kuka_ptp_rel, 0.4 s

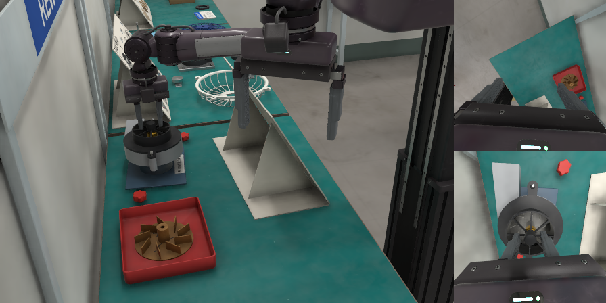R joints 11 5 24 77 -3 -89 -111, 479 -407 923, 0 0 -100, -100 1 0, 40. L joints 130 62 -124 136 -79 14 -145, 344 237 1208, 0 0 -100, 82 -57 0, 110. Torso joints 945. Base. Camera 562 795 1514, -20 -84 -50, -97 26 -4

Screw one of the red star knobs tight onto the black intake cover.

R: PTP_REL {A1 -0.18, A2 0.03, A3 -1.37, A4 3.80, A5 10.94, A6 -3.72, A7 15.19}
R: GRIP(46.2)
L: PTP_REL {A1 0.03, A2 0.02, A3 0.02, A4 0.08, A5 -0.02, A6 0.01, A7 0.06}
